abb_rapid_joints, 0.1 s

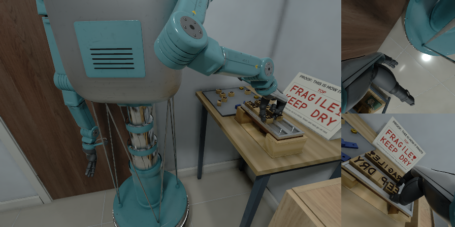R joints -66 -14 55 125 30 -38 30, -66 -514 899, 0 0 -100, 25 -97 0, 12, tips 16 27 124, 16 65 125, 7 45 63. L joints -10 4 -8 24 -7 -31 28, -74 278 542, -82 -3 -57, -54 -29 79, 96, tips 15 12 123, 21 -106 124, 4 -106 125. Torso joints 418. Base. Camera -648 -204 1268, 85 8 -52, 8 -100 -3
T_ROB_R: MoveAbsJ [-66.1,-14.2,55.0,124.8,30.4,-38.4,30.0], vmax, fine, tool0;
T_ROB_R: g_MoveTo 12.4;
T_ROB_R: Set_thumb [15.8,27.4,124.4];
T_ROB_R: Set_index [15.7,64.9,125.2];
T_ROB_R: Set_middle [6.7,44.7,62.8];
T_ROB_L: MoveAbsJ [-9.6,4.4,-8.2,24.0,-6.6,-31.4,27.9], vmax, fine, tool0;
T_ROB_L: g_MoveTo 96.0;
T_ROB_L: Set_thumb [15.2,12.0,123.1];
T_ROB_L: Set_index [21.2,-105.7,124.2];
T_ROB_L: Set_middle [4.1,-106.2,125.3];
Set_torso [417.6];
Set_base [0.0,0.0,0.0];

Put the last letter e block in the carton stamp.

T_ROB_R: MoveAbsJ [-66.2,-13.8,54.5,125.2,29.3,-38.7,31.4], vmax, fine, tool0;
T_ROB_R: g_MoveTo 0.0;
T_ROB_R: Set_thumb [17.2,40.3,121.3];
T_ROB_R: Set_index [17.4,52.4,121.5];
T_ROB_R: Set_middle [6.7,44.8,62.8];
T_ROB_L: MoveAbsJ [-9.0,4.4,-8.2,22.8,-6.7,-30.7,28.0], vmax, fine, tool0;
Set_base [-0.1,0.0,0.0];
